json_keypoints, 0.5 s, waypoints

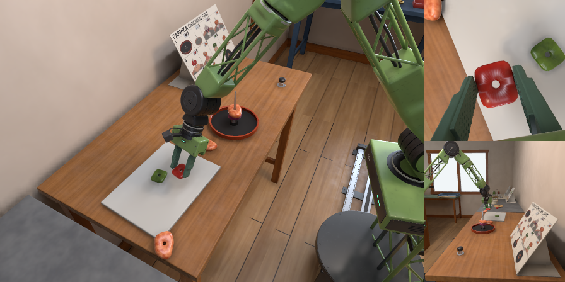R 834 249 98, 22 39 -89, 87 -50 0, 45. Base. Camera 598 825 815, 16 -71 -69, -98 -21 -1
{"arm": {"points": [807.7, 202.3, 205.2, 806.0, 265.2, 97.9, 862.8, 232.7, 97.9]}, "base": [0.0, 0.0, 0.000]}

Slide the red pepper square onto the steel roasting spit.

{"arm": {"points": [743.3, 36.9, 259.3, 762.3, 95.0, 151.7, 803.4, 50.4, 152.0]}, "base": [-0.1, -0.1, 0.000]}
